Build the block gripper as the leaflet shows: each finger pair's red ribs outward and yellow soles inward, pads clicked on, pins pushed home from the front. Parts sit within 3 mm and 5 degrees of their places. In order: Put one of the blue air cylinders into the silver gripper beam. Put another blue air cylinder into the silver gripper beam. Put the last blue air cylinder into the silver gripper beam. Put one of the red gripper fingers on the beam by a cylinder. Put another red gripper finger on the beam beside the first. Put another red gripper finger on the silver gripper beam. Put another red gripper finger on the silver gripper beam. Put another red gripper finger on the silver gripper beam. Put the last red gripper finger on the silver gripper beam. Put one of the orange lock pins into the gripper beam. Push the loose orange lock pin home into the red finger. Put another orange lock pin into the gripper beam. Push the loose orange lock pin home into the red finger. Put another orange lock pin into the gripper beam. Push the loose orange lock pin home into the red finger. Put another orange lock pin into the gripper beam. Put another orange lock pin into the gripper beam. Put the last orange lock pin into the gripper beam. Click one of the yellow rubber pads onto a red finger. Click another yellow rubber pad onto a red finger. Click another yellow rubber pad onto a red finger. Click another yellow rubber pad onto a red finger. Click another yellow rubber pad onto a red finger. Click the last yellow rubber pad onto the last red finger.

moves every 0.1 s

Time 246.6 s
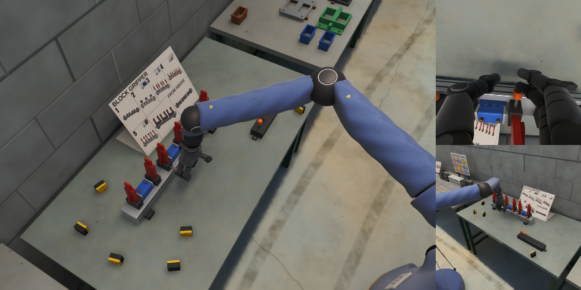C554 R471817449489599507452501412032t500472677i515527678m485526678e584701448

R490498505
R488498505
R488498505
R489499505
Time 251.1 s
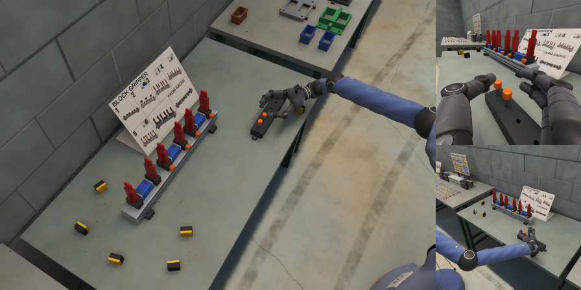C554 R557812524408512463463499593049t500463677i515535679m485535678e694756456

hold
R500499498
hold
hold
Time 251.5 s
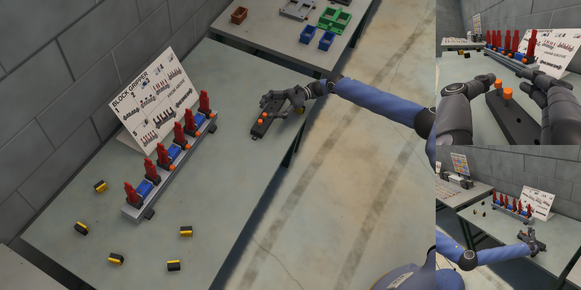C554 R557812524408511463463499593049t500463677i515535679m485535678e694756456

hold
hold
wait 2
R500497498
hold
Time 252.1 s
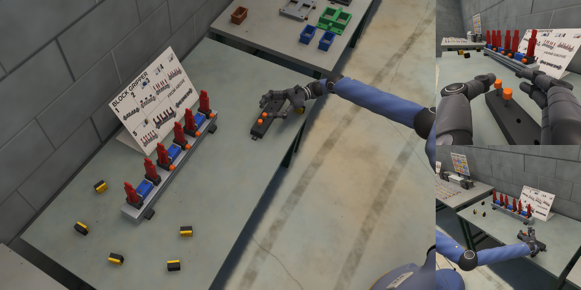C554 R557812524408512463463499593049t500463677i515535679m485535678e694756456

hold
hold
R499505498t500505500i500494500m500495500
R499513498
R499520499t500505500i500494500m500495500
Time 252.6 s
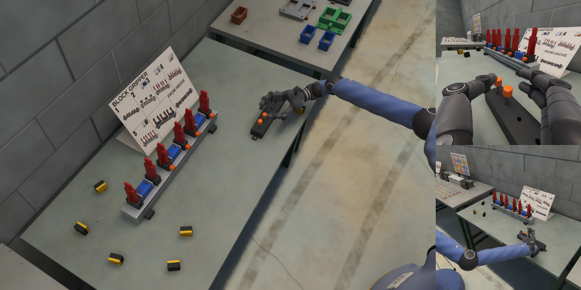C554 R557815524408512463463499593042t500467677i515531679m485532678e693758456

R499523498499500500500t500505500i500494500m500495500
R500518498t500505500i500494500m500495500
R500511499t500505500i500494500m500495500
R500504498t500505500i500494500m500495500
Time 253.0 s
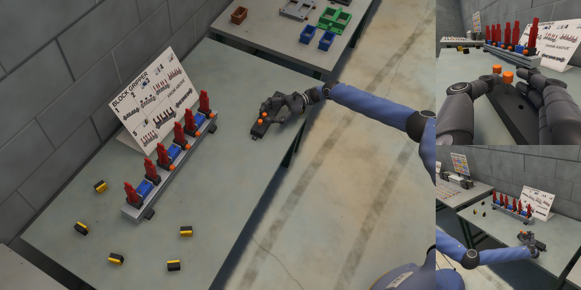C554 R557823524408511463463500593030t500473677i515524679m485526678e688761456

R500500497t500505500i500494500m500495500
Rt500505500i500494500m500495500
Rt500505500i500494500m500495500
Rt500502500i500494499m500495500
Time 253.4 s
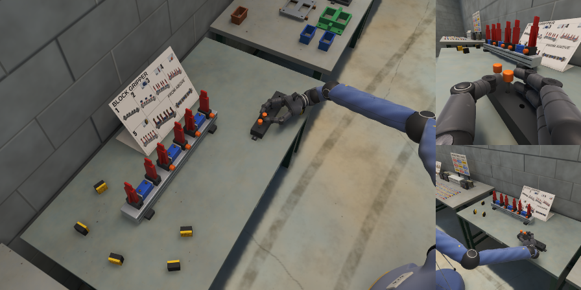C554 R557824524408511463463500593019t500478677i515518679m485520678e688761456

Rt500499500i500499499m500495500
Rm500495500
Rm500495500
Rm500495500
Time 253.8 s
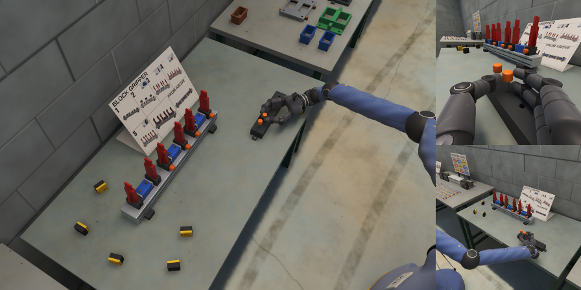C554 R557824524408511463463500593018t500476677i515518678m485515678e688761456

R500493498m500495500
R500487498m500495500
R500482498t500502499m500499499e503492502
R500477498t500507498i500496499m500497498
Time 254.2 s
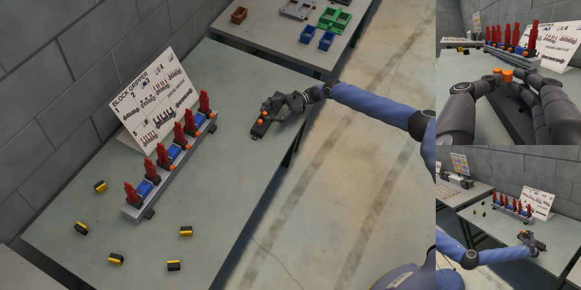C554 R556820524408511463463500593016t500476677i515518678m485511679e691759456

R501466499t500512496i500492497m500493496
R500456498t500514495i500490496m500490496
R499449497t500512495
R496449494503499500500i500490497
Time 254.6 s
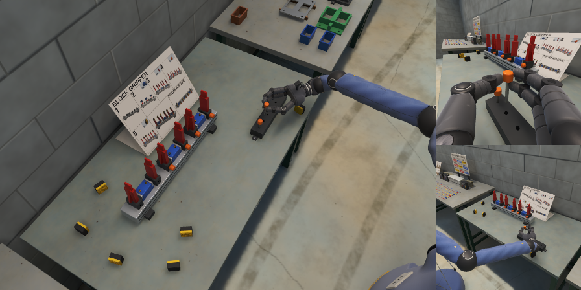C554 R556802523408511463463500593013t500479676i515517678m485511678e697753456

R485458483513498498500
R473470471522497497500
R464482461529495495500e501471507
R459492456533493494500e493471509
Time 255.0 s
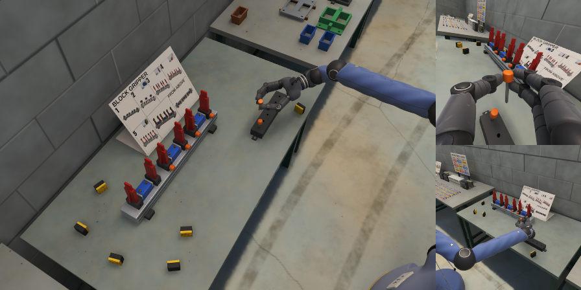C554 R545790513410527465458474587013t500479676i515517678m485511678e701742458

R457496454535491494500e485475510
R457497454534489493500e477478511
R457496454533487492500e469478512
R456496454532485491500e459478513
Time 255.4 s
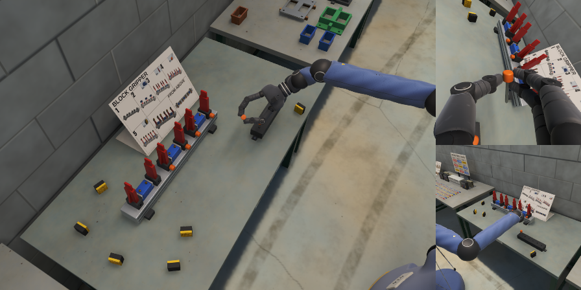C554 R526790493419552472442441557013t500479676i515517678m485511678e693731463

R456495454531483490500e450477513
R456496454530482489500e442476512
R456496454529480489500e434474510
R456496455527479488500e427472506
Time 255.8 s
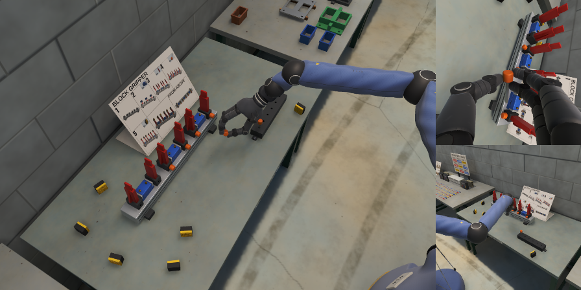C554 R507790474436574481424436508013t500479676i515517678m485511678e669721468

R457496456525478488500e420469503
R459497457522478487500e418468497
R462498460519479487500e420469491
R463499462517480488500e421472485
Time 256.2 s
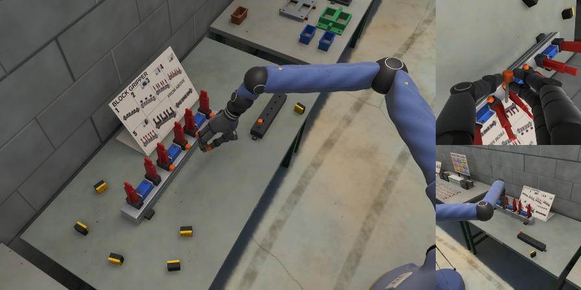C554 R489789457456589491419456462013t500479676i515517678m485511678e635707467

R465503464516480488500e423475480
R467511465514480488500e424480475
R468519466512480488500
R468525468511481488500e427500467
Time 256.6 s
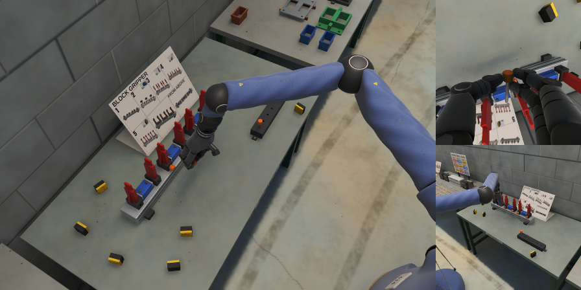C554 R474795443474597499430481431013t500479676i515517678m485511678e603698457

R469531468510481488500e428510463
R471535469508483489500t500511496i500489495e434510461
R478535473505489492500e448501465
R485531478503495496500e464496473
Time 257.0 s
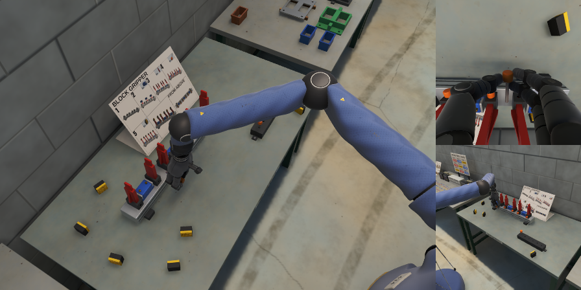C554 R462810431490599506448499415013t500479676i515517678m485511678e575699442

R491519483e478500483
R494509486
R496503491500500501500
hold
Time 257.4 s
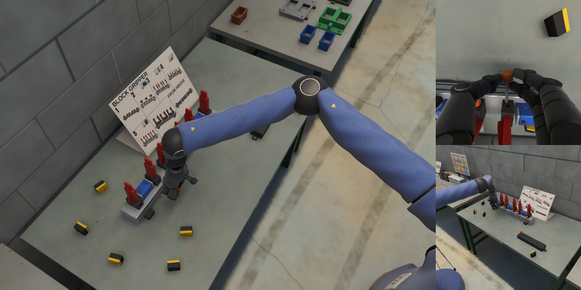C554 R459816425490599507449501414013t500479676i515517677m485511678e569699437

hold
hold
hold
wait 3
R501499499
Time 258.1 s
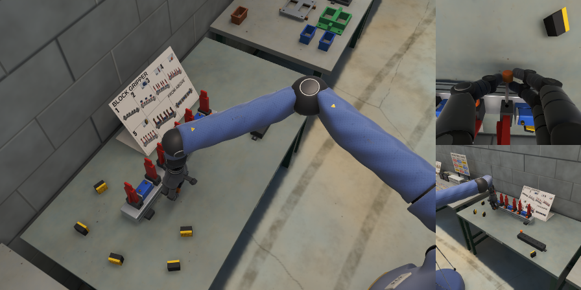C554 R459816425490599507449501414013t500479676i515517677m485511678e569699437

hold
R500499499
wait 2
R499498499
R497498500500501500500
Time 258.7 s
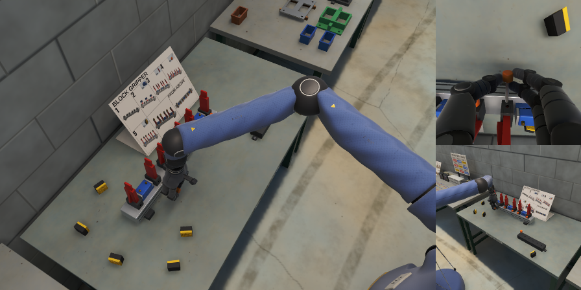C554 R458816425490599507449501414013t500479676i515517677m485511678e569699437

R495499500
R495499499500501501500
R495498500
R495498502
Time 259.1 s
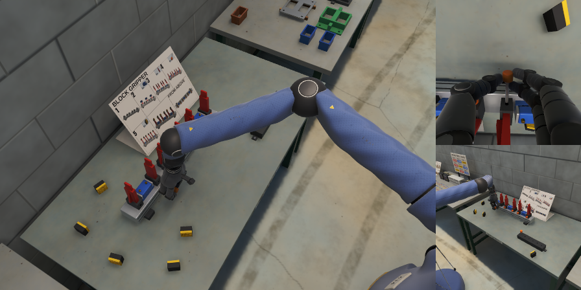C554 R456817426489599507448500415013t500479676i515517677m485511678e568700437

R495498502
R496499501
R497499500
hold
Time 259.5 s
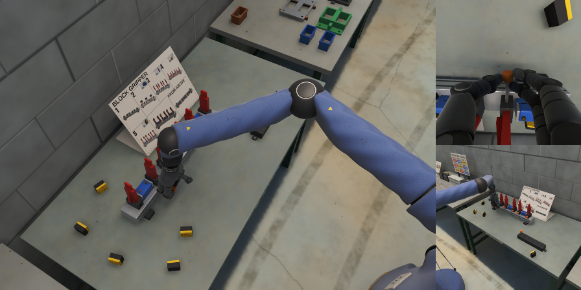C554 R454817427490599506448500415013t500478676i515517677m485511678e566700435

hold
hold
hold
R494498502
R487498506
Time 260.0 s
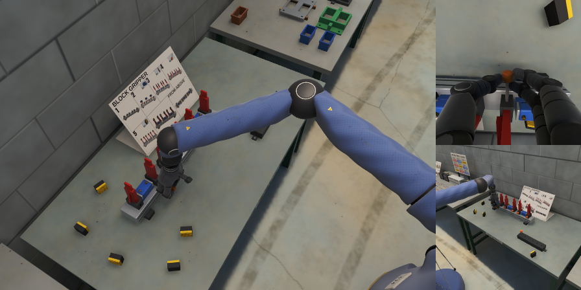C554 R453816428489599507448500415013t500479676i515517677m485511678e566700435

R484499507
R486499507501500500500
R492498504
R498498500
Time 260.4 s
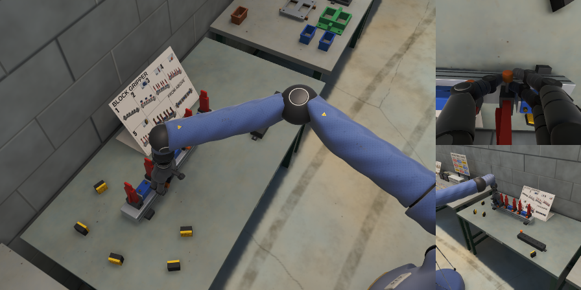C554 R447817431490599507448500415013t500478676i515517677m485511678e561701431

hold
hold
hold
Rt500505498i500495498m500495498
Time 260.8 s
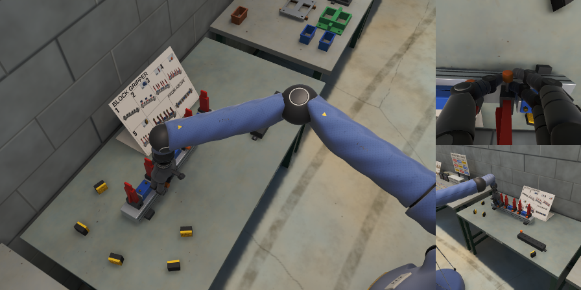C554 R447816431490599507448501415013t500478676i515517677m485511678e561701431

Rt500501500i500499500m500499500
Rt500499500i500501500m500502500
Rt500498500i500503500m500503500
Rt500497500i500504500m500504500
